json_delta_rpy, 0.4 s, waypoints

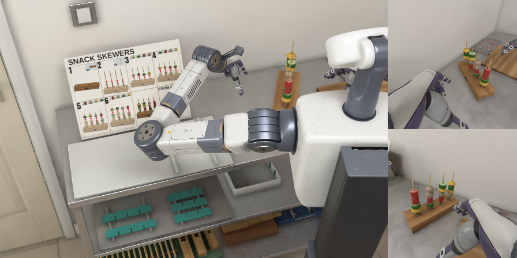R 535 -93 153, -3 48 -88, 94 32 14, 96, tips 15 -12 123, 21 106 124, 4 106 125, -13 107 122, -28 104 102. L 503 245 200, -9 -49 -86, -98 19 -1, 69, tips 15 11 123, 15 -104 124, 6 -44 74, -10 -40 66, -21 -39 59. Base. Camera -840 372 1261, 72 3 -69, 2 -100 -1

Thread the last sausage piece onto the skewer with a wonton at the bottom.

{"right": {"position": {"x": 0.3, "y": -0.3, "z": 0.0}}, "left": {"position": {"x": -1.3, "y": 4.9, "z": 1.7}, "rotation": {"roll": 0.0, "pitch": 0.1, "yaw": 0.0}, "grip": 0.73, "thumb": {"thumb_x": -0.1, "thumb_y": 0.2, "thumb_z": -0.4}, "index": {"index_x": 0.1, "index_y": -0.2, "index_z": -0.1}, "middle": {"middle_x": 0.0, "middle_y": 0.0, "middle_z": 0.1}, "ring": {"ring_x": 0.0, "ring_y": -0.2, "ring_z": 0.0}, "little": {"little_x": 0.3, "little_y": 0.8, "little_z": -0.7}}, "base": {"forward": -0.1, "left": -0.2, "turn_left": 0.0}}
